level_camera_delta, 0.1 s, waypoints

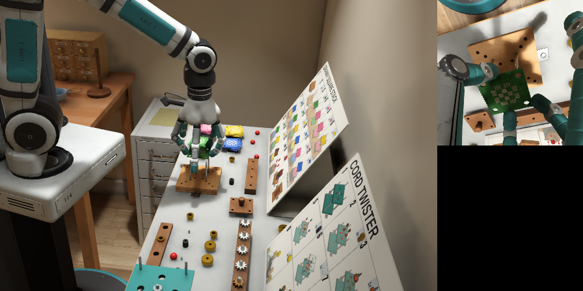R -36 557 964, 0 100 0, 97 0 23, 55, tips 0 -35 146, 89 -29 145, 20 29 146, -22 29 146, -90 -29 145. Base. Camera 658, 1 49 87, 100 -3 0

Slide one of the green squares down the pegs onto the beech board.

R500503500500500500486t500506498i500500500m497497499r504493498l500500500 B501500500
